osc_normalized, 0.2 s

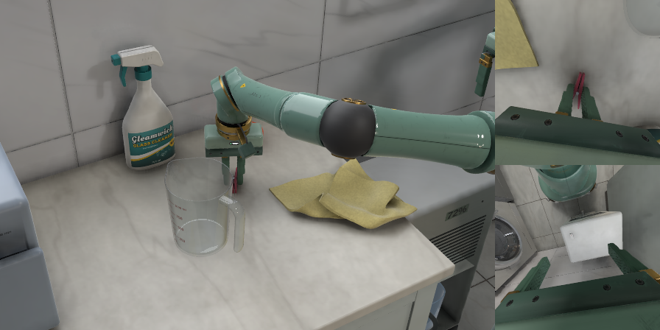R 377 6 935, 0 0 -100, 0 100 0, 110. L 499 588 812, 0 0 -100, 41 91 0, 16. Camera -478 1116 1750, 67 -39 -63, -49 -87 1

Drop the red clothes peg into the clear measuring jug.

[0.000, 0.000, 0.000, 0.000, 0.000, 0.000, -1.00, -0.002, 0.000, 0.003, 0.000, 0.000, 0.000, 0.72]
